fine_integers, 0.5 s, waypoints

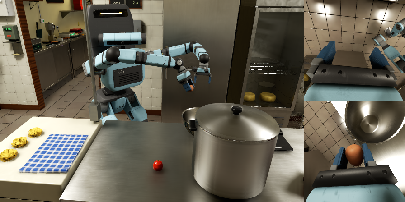R 747 60 256, 50 19 -84, 33 -95 -2, 41. L 622 348 203, 11 -13 -98, -77 -64 0, 94. Camera 1634 -985 757, -71 58 -40, 64 77 0
74681,5996,25645,-28760,-4752,-8362,4146,62179,34832,20316,27716,-12929,2437,9400

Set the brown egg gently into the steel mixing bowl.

87809,3823,15390,-27714,-4704,-8075,3916,62172,34840,20316,27712,-12926,2433,9400
